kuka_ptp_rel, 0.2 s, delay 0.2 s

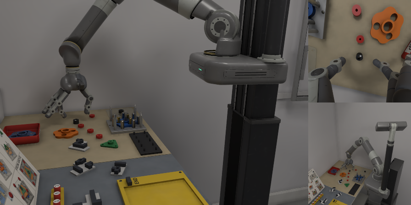R joints 30 57 13 86 -30 45 -43, 636 -214 58, 0 0 -100, 92 40 0, 80, tips 0 -53 176, 30 125 157, 0 50 178, -30 125 157. Torso joints 873. Base. Camera 500 1081 467, -16 -95 -28, -99 16 2

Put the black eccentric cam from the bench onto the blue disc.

PTP_REL {A1 -0.04, A2 0.30, A3 -0.07, A4 -0.07, A5 0.01, A6 -0.28, A7 0.12}
GRIP(49.8)
SET_thumb({thumb_x 0.0, thumb_y 9.6, thumb_z 0.0})
SET_middle({middle_x 0.0, middle_y -7.3, middle_z 0.1})
